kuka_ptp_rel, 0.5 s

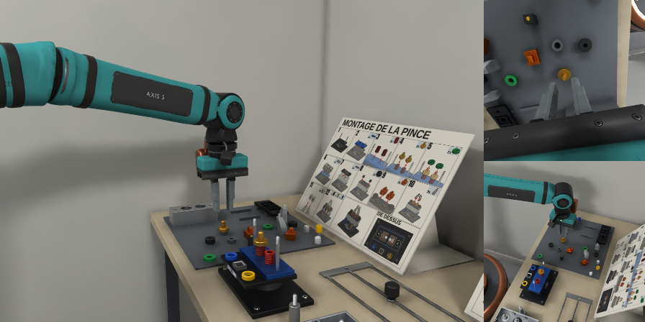R joints -12 1 100 0 78 -68, 656 131 78, 0 0 -100, -99 17 0, 23. Camera 221 -653 364, 52 83 -19, 85 -53 -1

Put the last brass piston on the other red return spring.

PTP_REL {A1 -0.03, A2 0.63, A3 3.34, A4 0.00, A5 -3.97, A6 0.02}
